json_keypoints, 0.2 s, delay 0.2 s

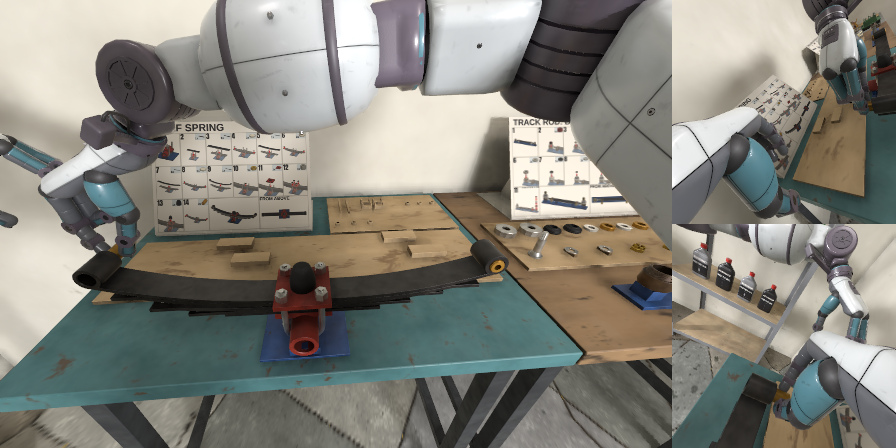R 615 310 158, -4 6 -100, 12 99 6, 4, tips 21 40 153, 24 73 155, 9 56 79. L 711 493 185, 17 -20 -97, -63 73 -26, 57, tips 21 -19 153, 30 -97 155, 6 -96 155. Base. Head -4 31. Camera 271 -6 389, 85 -6 -52, -7 -100 0
{"right": {"points": [619.6, 302.9, 277.5, 613.7, 298.1, 157.2, 616.5, 322.1, 158.5], "thumb": [20.8, 40.0, 153.0], "index": [23.9, 73.4, 154.9], "middle": [8.6, 55.5, 78.8]}, "left": {"points": [690.9, 517.0, 301.2, 687.1, 521.3, 175.4, 735.6, 465.0, 195.5], "thumb": [21.3, -19.0, 152.9], "index": [29.9, -96.7, 154.8], "middle": [5.8, -96.1, 154.7]}, "base": [0.0, 0.0, 0.000], "head": [-0.070, 0.542]}

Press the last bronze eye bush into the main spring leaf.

{"right": {"points": [619.1, 303.0, 277.2, 613.4, 300.2, 156.9, 615.7, 320.1, 158.0], "thumb": [23.3, 56.8, 147.6], "index": [26.1, 57.5, 149.4], "middle": [8.6, 55.5, 78.6]}, "left": {"points": [690.9, 517.2, 301.0, 687.3, 521.5, 175.2, 735.5, 465.3, 195.2], "thumb": [21.3, -19.3, 152.8], "index": [29.8, -96.6, 154.8], "middle": [5.8, -96.0, 154.7]}, "base": [0.0, 0.1, 0.000]}
